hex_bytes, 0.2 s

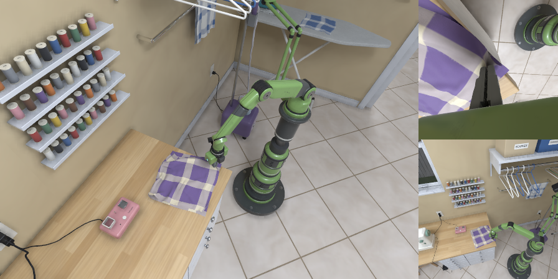R 95 1104 702, -2 100 3, 79 0 62, 2. Camera 1866, 5 78 62, 100 -6 0

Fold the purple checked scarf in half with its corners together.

7CA8288217FD80185EF2F
